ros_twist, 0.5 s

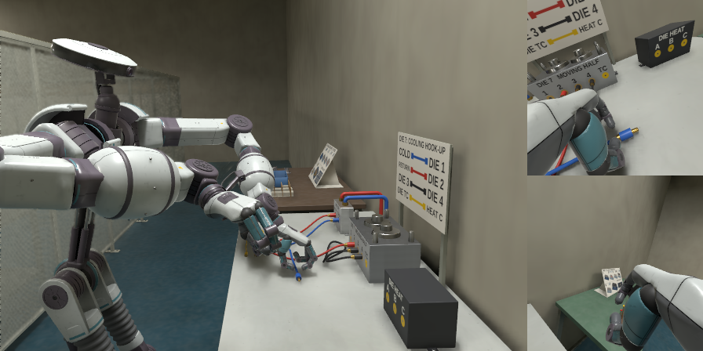R 556 -519 312, 51 -25 -83, 31 -84 44, 9, tips 24 38 134, 26 79 136, 9 54 93. L 656 41 25, 0 -21 -98, -100 -2 0, 11, tips 24 -36 134, 26 -80 136, 9 -55 92. Base. Camera 543 -1280 619, 0 98 -19, 100 -1 -3

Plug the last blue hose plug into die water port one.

right_twist: {linear: {x: 0.000, y: 0.000, z: 0.000}, angular: {x: 0.00, y: 0.00, z: 0.00}}
right_gripper: {position: 0.009}
right_thumb: {thumb_x: 0.000, thumb_y: 0.000, thumb_z: 0.000}
right_index: {index_x: 0.000, index_y: 0.000, index_z: 0.000}
right_middle: {middle_x: 0.000, middle_y: 0.000, middle_z: 0.000}
left_twist: {linear: {x: 0.002, y: 0.001, z: -0.044}, angular: {x: 0.01, y: 0.01, z: -0.01}}
left_gripper: {position: 0.010}
left_thumb: {thumb_x: 0.000, thumb_y: 0.000, thumb_z: 0.000}
left_index: {index_x: 0.000, index_y: 0.000, index_z: 0.000}
left_middle: {middle_x: 0.000, middle_y: 0.000, middle_z: 0.000}
cmd_vel: {linear: {x: 0.000, y: 0.000}, angular: {z: 0.000}}
